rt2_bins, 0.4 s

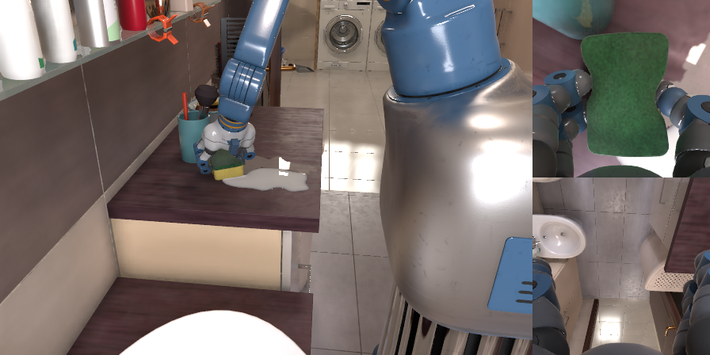R 446 39 1338, 0 0 -100, 0 100 0, 115, tips 0 -72 116, 15 70 117, -15 70 117. L 269 490 928, 38 28 -88, 46 -88 -8, 47, tips 0 36 116, 15 -33 118, -15 -34 117. Camera -614 287 1329, 89 11 -44, 12 -99 0

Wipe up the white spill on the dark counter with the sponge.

0 128 128 128 128 128 128 0 128 128 128 128 128 128 128 128 128 116 110 128 128 127 94 185 128 128 128 128 128 128 128 128 128
